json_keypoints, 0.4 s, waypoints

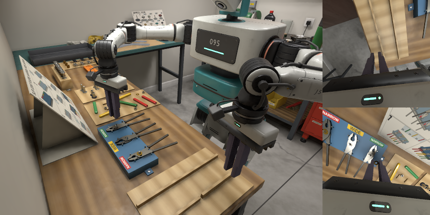R 528 -141 78, 0 0 -100, 33 -94 0, 16. L 402 327 113, 0 0 -100, -13 -99 0, 15. Base. Camera 763 508 521, -50 -69 -53, -81 58 1
{"right": {"points": [527.4, -141.1, 198.2, 521.6, -123.9, 78.2, 533.7, -158.3, 78.2]}, "left": {"points": [402.2, 327.2, 233.4, 399.5, 310.0, 113.3, 404.2, 344.9, 113.4]}, "base": [0.0, 0.0, 0.000]}

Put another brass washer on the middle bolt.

{"right": {"points": [536.5, -51.9, 197.0, 530.2, -35.2, 77.1, 541.8, -67.9, 76.9]}, "left": {"points": [401.8, 327.3, 233.3, 399.2, 309.9, 113.3, 403.8, 344.8, 113.3]}}
